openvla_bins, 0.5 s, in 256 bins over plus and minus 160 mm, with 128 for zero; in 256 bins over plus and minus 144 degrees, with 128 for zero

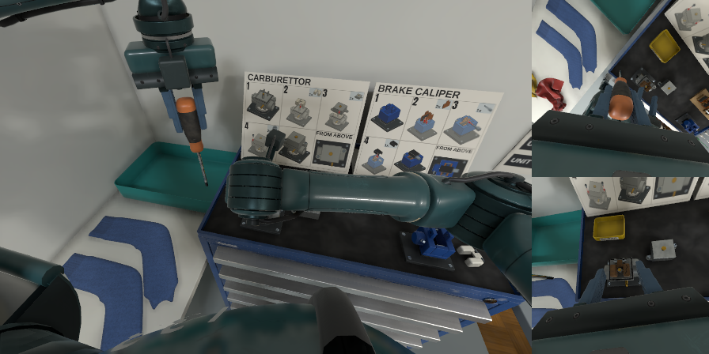R -4 35 473, 5 10 99, 100 6 -5, 54. L -129 -94 385, -1 70 71, 96 -19 20, 29. Base. Head 15 44. Camera 474, 0 -72 -70

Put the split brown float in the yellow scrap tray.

123 130 126 128 132 132 124 128 128 128 128 128 128 0 128 128 128 128 128
